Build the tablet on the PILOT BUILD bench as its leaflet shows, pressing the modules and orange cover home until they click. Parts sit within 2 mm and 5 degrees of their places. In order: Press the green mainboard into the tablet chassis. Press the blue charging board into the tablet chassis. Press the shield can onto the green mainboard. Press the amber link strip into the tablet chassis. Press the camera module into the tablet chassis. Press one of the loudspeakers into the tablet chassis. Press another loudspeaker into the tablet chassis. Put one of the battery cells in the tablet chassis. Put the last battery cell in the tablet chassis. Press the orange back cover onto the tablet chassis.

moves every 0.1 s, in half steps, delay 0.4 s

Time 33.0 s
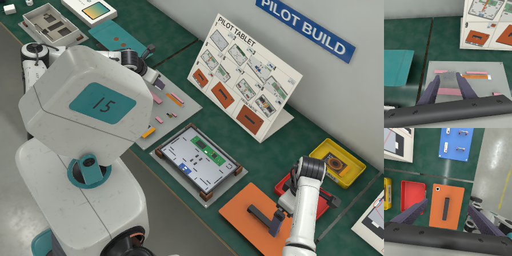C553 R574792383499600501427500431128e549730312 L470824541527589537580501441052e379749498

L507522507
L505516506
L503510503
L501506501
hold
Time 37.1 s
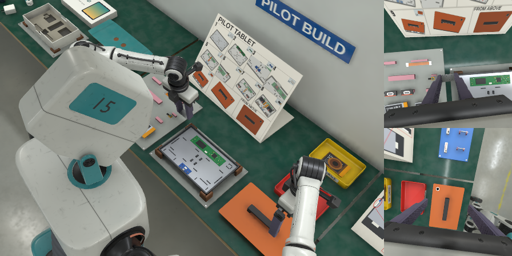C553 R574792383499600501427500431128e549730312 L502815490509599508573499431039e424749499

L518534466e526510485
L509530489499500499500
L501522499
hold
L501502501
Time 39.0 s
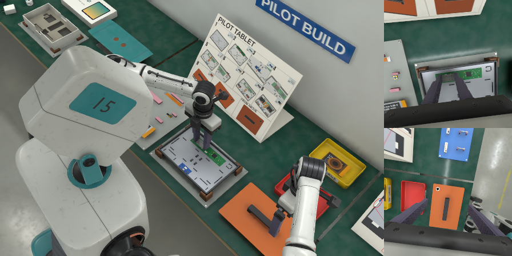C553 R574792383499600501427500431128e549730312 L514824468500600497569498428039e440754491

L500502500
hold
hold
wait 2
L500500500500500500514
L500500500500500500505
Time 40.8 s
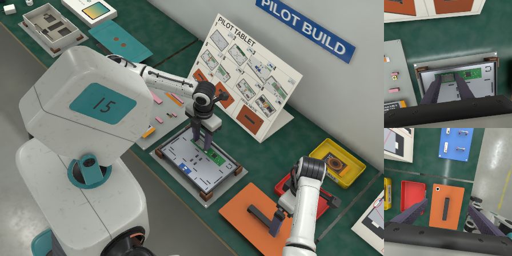C553 R574792383499600501427500431128e549730312 L514824468500600497569498428044e440754491

L499500499504500502464
L501504499
L500506500
L500506500
L500508500
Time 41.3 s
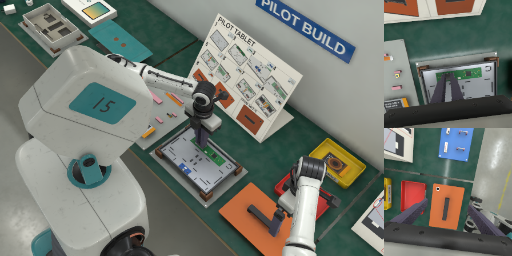C553 R574792383499600501427500431128e549730312 L513822468499600500569501428000e441753491

L501508499
L501510499
hold
hold
hold
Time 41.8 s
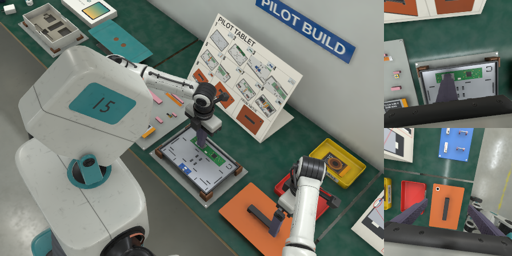C553 R574792383499600501427500431128e549730312 L513823468499600500569501428000e441754490

hold
L497492503
L492472509500504500528
L482462534499516499500
L468468558500528500500
L459484574500542500500e449482527
L457494578500554500500
L459500580500560500500
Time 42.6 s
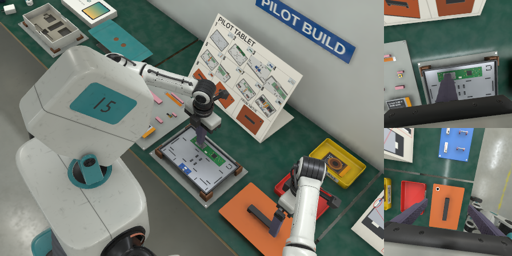C553 R575792383499600501427500431128e549730312 L512819471499600500565501424000e439752492

L460502581500562500500
L461502580501562501500
L461502580501560501500
L460498581501560501500
L457496581500562500500
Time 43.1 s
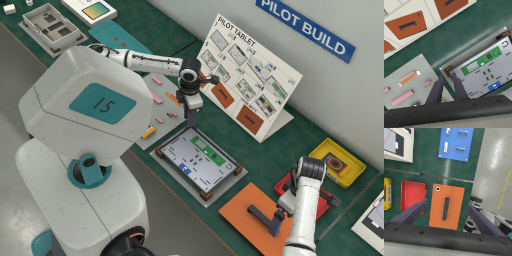C553 R574792383499600501427500431128e549730312 L500817492500600500522500402028e424749498

L457498581500562500500e468492507
L460502581501560501500e477490504
L461506580503560500500e479494503
L463512576501556499500
L469526562500542500500
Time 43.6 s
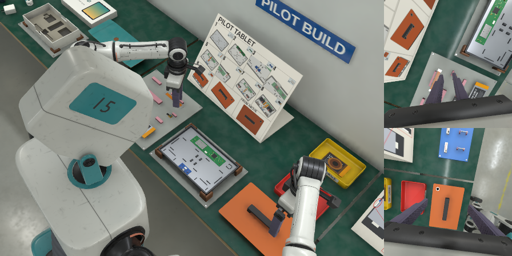C553 R574792383499600501427500431128e549730312 L488816514499600500465500406028e415748501

L477540547501528501500
L489540526503514500500
L495532510
L498520504
L500508500
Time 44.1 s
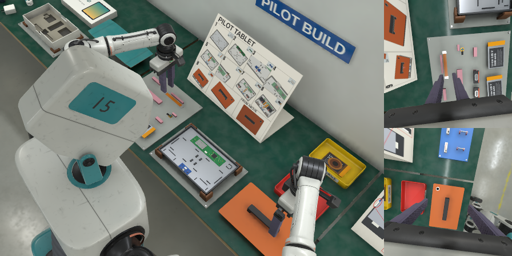C553 R574792383499600501427500431128e549730312 L479822533500600500429500430028e412749501

L501502499
hold
hold
hold
hold
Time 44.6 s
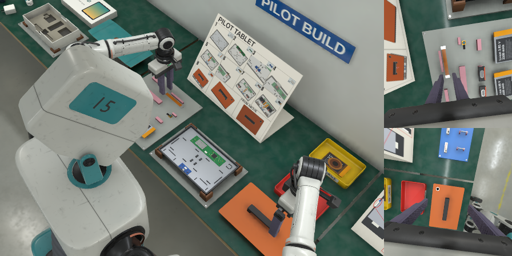C553 R574792383499600501427500431128e549730312 L478827534500600501428501431028e412751501

L503508503
L501516504499502499500
L500520503
L500518500
L503512500
L501508501
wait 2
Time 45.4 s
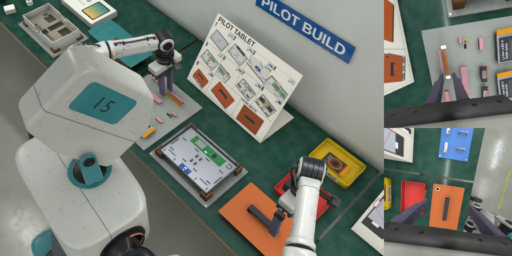C553 R574792383499600501427500431128e549730312 L478830535500600501427501432028e413753500

L500502500499500501481
hold
hold
hold
hold
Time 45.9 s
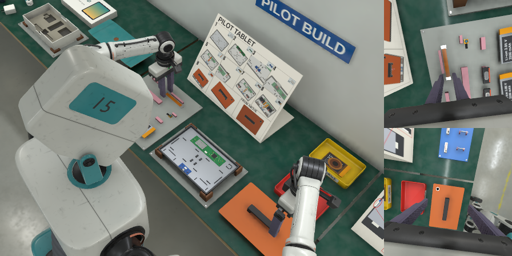C553 R574792383499600501427500431128e549730312 L478831535500600500427500432028e414753500

hold
hold
L499502499500500500500
hold
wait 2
L500492500
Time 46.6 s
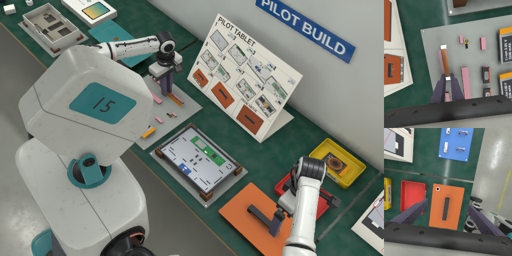C553 R574792383499600501427500431128e549730312 L479831535500600501427501432015e413753500

L499480501
L501464501
L503456500
L503458500
L500468500
L500482500
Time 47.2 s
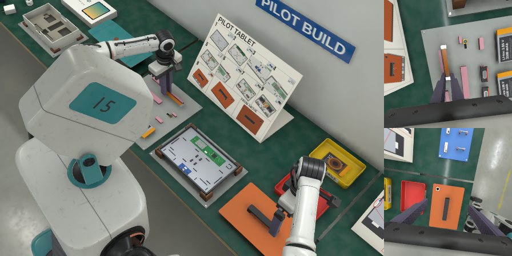C553 R574792383499600501427500431128e549730312 L478827535500600500427500432015e413752501

hold
hold
L503484489e496488501
L507470472500496500500e491482502
L513470443500484500500e486488502
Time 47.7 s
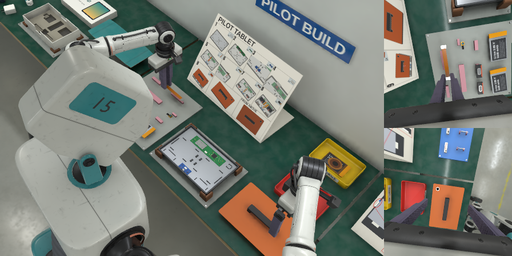C553 R574792383499600501427500431128e549730312 L478820535500600500427500432015e412749501

L518482412500470500500e486496502
L520492396499456501500e493496501
L519498392499446501500
L522502389499440501500
L523502391497440500500
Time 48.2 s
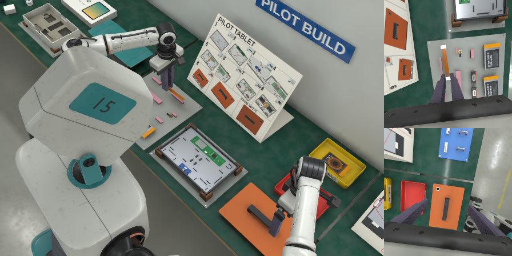C553 R574792383499600501427500431128e549730312 L482815520500600502439502421015e410747501

L523502391497440500500
L522502389499438501500
L523502391499438501500
L525502392497438500500e549504489
L525502392497440500500e556502485
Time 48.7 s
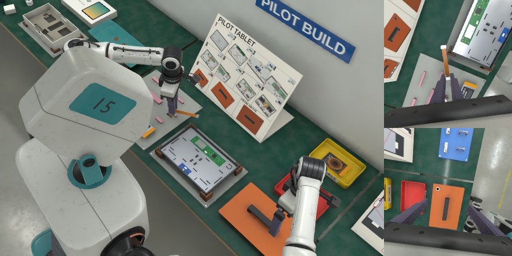C553 R574792383499600501427500431128e549730312 L488815493500600501484501401015e413748501

L523502391499440501500e561508481
L525502392500440500500e568508474
L526502397500444500500e564510473
L521514415497458500500e555512472
L515526436497472500500
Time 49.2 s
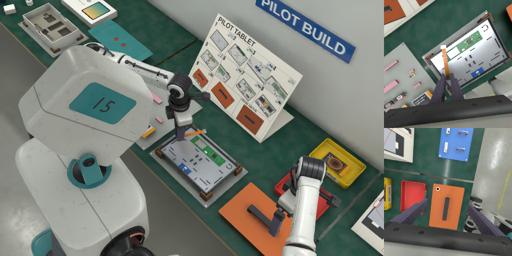C553 R574792383499600501427500431128e549730312 L495815463498600500540501409015e428750497

L509530465499486499500
L503528489
L501518499
L501508504
hold
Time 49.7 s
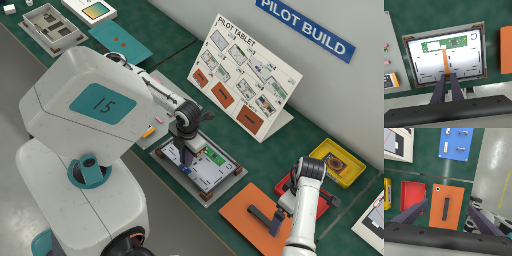C553 R574792383499600501427500431128e549730312 L500820443498600500569501427015e441753491

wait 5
L501500501
hold
hold
hold
L500502500
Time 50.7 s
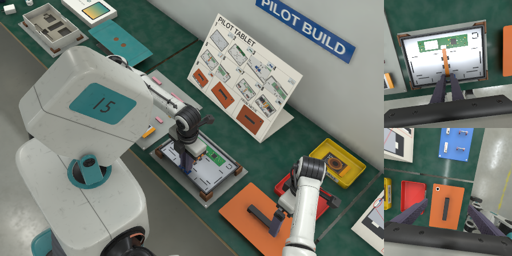C553 R574792383499600501427500431128e549730312 L500822443499600499569501427015e441754491

L500504500
L500506500
L500506500
hold
L500502500
hold
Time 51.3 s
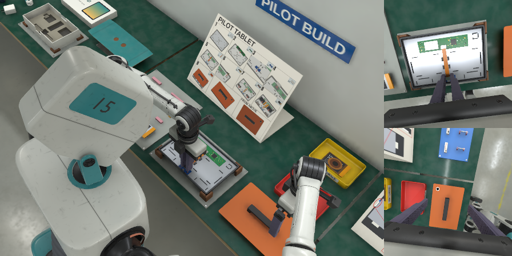C553 R574792383499600501427500431128e549730312 L500823443499600499569501427015e441755491

hold
hold
L499502501
hold
hold
hold
L500502500500500500515
L500502500500500500505
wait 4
L500500500
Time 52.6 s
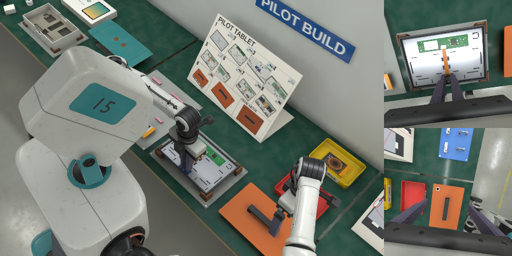C553 R574792383499600501427500431128e549730312 L500824443499600499569500427015e440755491

L500494500
L507488507500500500480
L523490523
L535494533
L539498538
L531502529501500499500
L515504514
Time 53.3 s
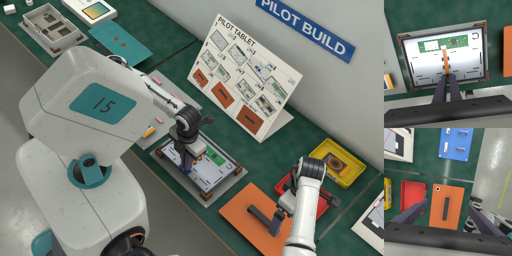C553 R574792383499600501427500431128e549730312 L501822445499600499569500427000e441754491

L504506502
L499506499
L499508499
L500510500
L500508500
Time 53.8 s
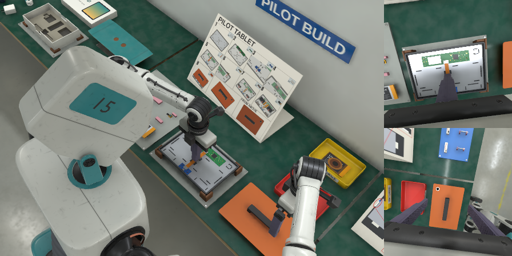C553 R574792383499600501427500431128e549730312 L509822451499600500569501427000e443754490

L500508500
L500510500
hold
hold
hold
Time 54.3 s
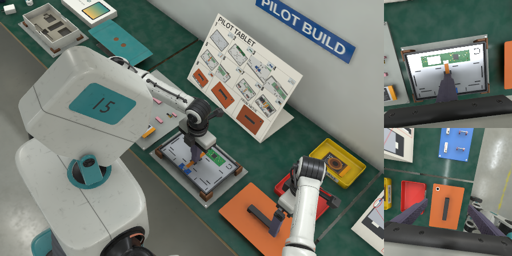C553 R574792383499600501427500431128e549730312 L508823451499600500569501427000e443755490

L498490504
L494470514500500500524
L479460546
L462466577500498500500e440476535
L452482599e426482537
L451494608e422490532
L451502610e426494525
L451502610e429492520
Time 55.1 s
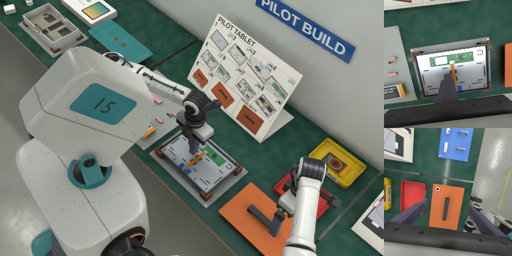C553 R574792383499600501427500431128e549730312 L504817461499600500569501428008e435751494

L450504606
L452508602
L461526583
L474540558
L486544529
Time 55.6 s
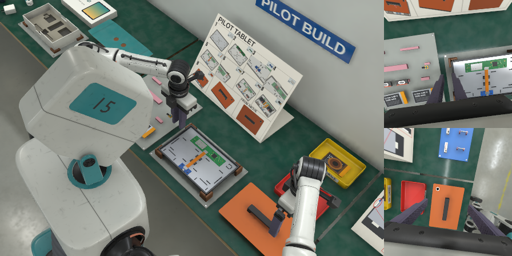C553 R574792383499600501427500431128e549730312 L490816490499600499569500428024e415749501

L494534511
L499520501
L500508500
L501504499
hold
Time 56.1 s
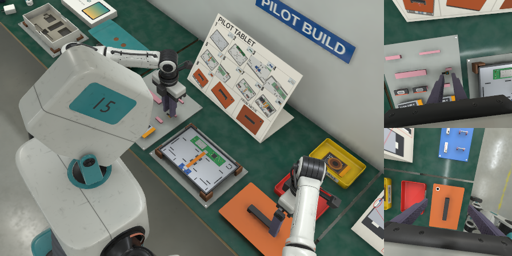C553 R574792383499600501427500431128e549730312 L484825504499600499569500428024e408752501

hold
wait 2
L499506499500498500500
L499514499500496500500
L499518501
L500518500
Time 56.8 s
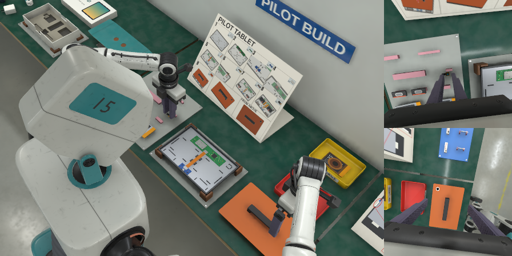C553 R574792383499600501427500431128e549730312 L484827504499600500569501428024e408753501

L500512500
L501506501
hold
L500502500
L499500499500500500483
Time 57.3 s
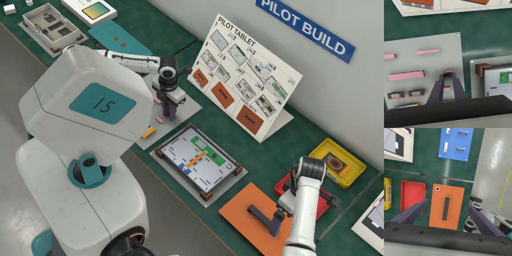C553 R574792383499600501427500431128e549730312 L484831503499600500571501429024e408754501

hold
L500500500
hold
hold
hold
hold
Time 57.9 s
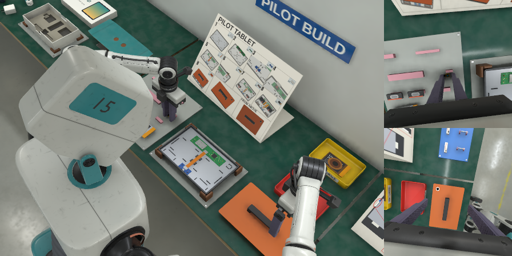C553 R574792383499600501427500431128e549730312 L483831504499600500571501429024e408754501

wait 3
L500490500
L500478500
L503466500
L503460500
L500462500e500478503
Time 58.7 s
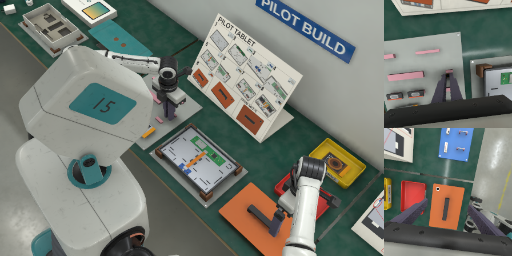C553 R574792383499600501427500431128e549730312 L484831504499600500571501429011e408754501

L499470501
L499484501
hold
hold
L509484492
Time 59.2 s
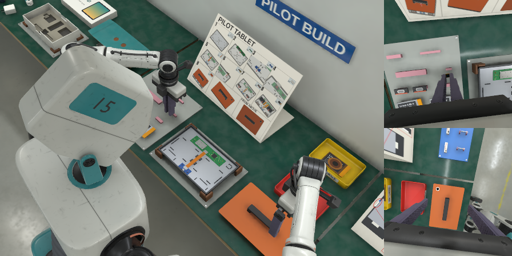C553 R574792383499600501427500431128e549730312 L484822504499600500571501429011e408750501

L518470481
L539472457
L559482434
L570490422
L574496418500502500500
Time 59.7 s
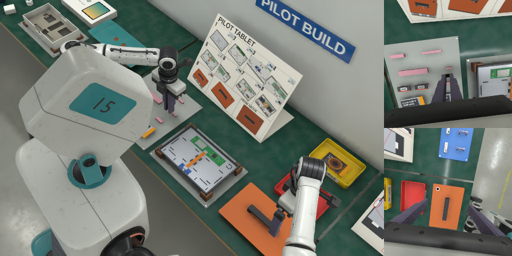C553 R574792383499600501427500431128e549730312 L485818503499600500571500429011e410749501

L576498417e581498474
L574498418e581494468
L573498419
L571502418499502499500
L571502418
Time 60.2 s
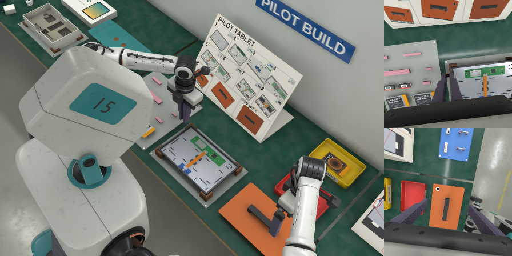C553 R574792383499600501427500431128e549730312 L504815481498600500570501429011e430749496

L573502419500502497500
L571504421
L568508423e569494433
L556518437
L540528454
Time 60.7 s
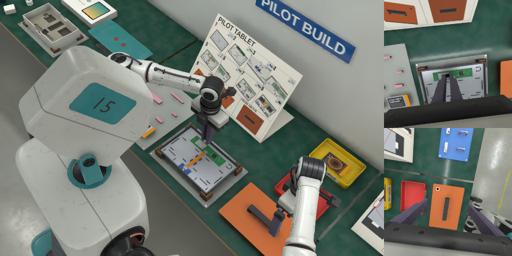C553 R574792383499600501427500431128e549730312 L522814461498600499569501428011e452749483

L518532476499502499500
L506528492
L500518500
hold
L500502500
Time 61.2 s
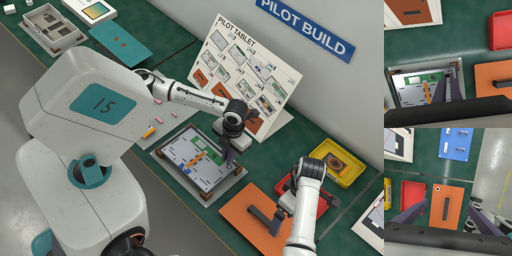C553 R574792383499600501427500431128e549730312 L536819444499600500569501427011e465751469

L500502500
hold
hold
hold
hold
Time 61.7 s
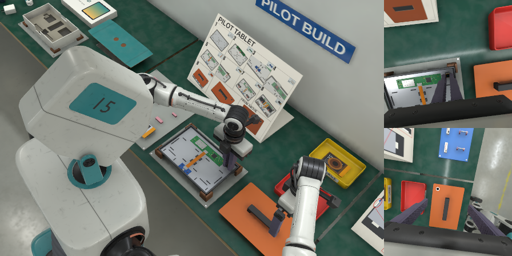C553 R574792383499600501427500431128e549730312 L537823444499600499568500427011e465752469

hold
L500504500501500501500
L500506500
L501506499
L501504499
hold
L500502500
L500502500
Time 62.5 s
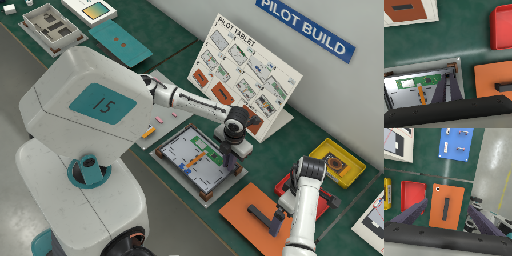C553 R574792383499600501427500431128e549730312 L537824444498600500568501427011e465753469

L500504500
hold
L500502500
hold
hold
hold
L500502500500500500515
L500502500500500500505
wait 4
L500498500
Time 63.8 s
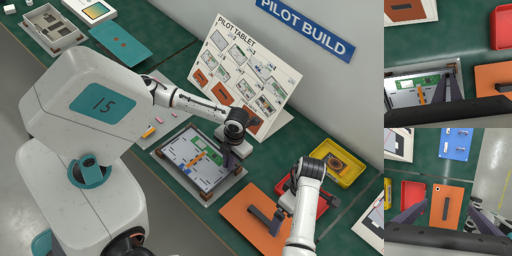C553 R574792383499600501427500431128e549730312 L537824444499600500568501427011e465753469

L500490500
L503486503500500500484
L507490507
L507496507
L503500503
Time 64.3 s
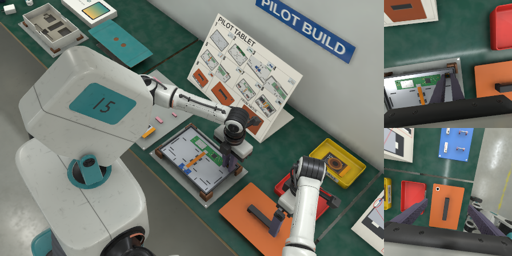C553 R574792383499600501427500431128e549730312 L537824444499600500568501427016e465753469

L500504500
L500506500
L500508500
L501510499
L500508500
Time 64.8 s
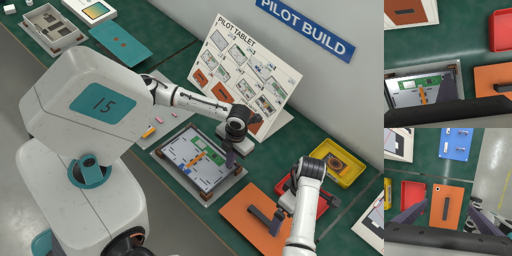C553 R574792383499600501427500431128e549730312 L538822445499600500568501427000e466752468

L500508500
L500510500
hold
hold
hold
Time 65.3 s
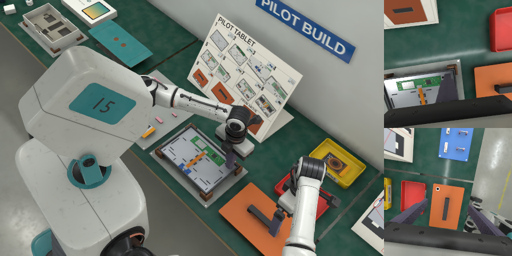C553 R574792383499600501427500431128e549730312 L538823445499600500568501427000e466753468

L496490504
L488472511500500500540
L464464535499500499540
L437470556499500499540e443484572
L421482570500500500540
L414494574500498503540
L413498577500498503523
L413498577499500501500
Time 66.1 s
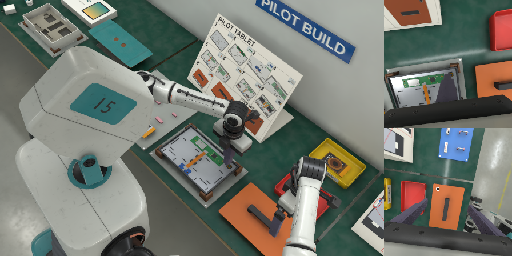C553 R575792383499600501427500431128e549730312 L532818450499600500568500427000e458750477

L412500578e406496551
L415500579e407490543
L416498580
L413500580
L409500578
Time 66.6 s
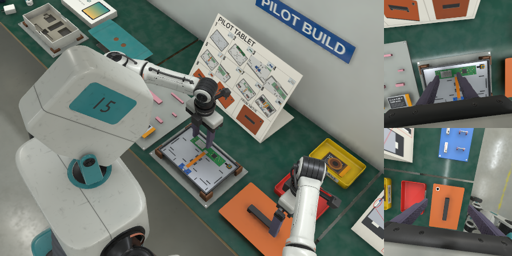C553 R574792383499600501427500431128e549730312 L507816473500600500569500427055e434750495

L408498574
L411498574
L413502577
L417506579e421488495
L425510575
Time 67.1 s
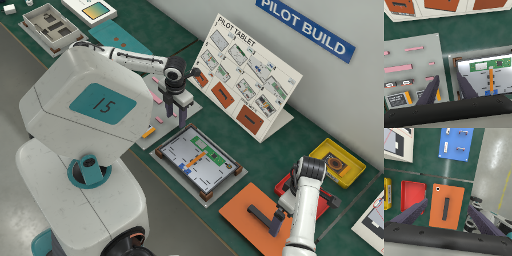C553 R574792383499600501427500431128e549730312 L485816492500600500569500427055e407749502

L438524560
L455538543
L476538521
L491532508
L497520503
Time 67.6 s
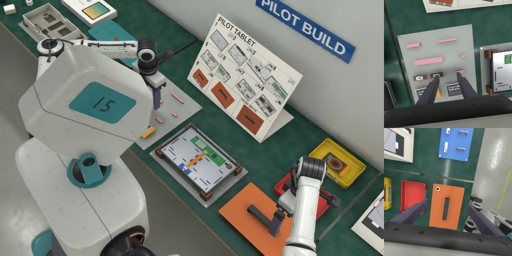C553 R574792383499600501427500431128e549730312 L463818512499600499569500427055e387747500

hold
L501502499
hold
hold
hold
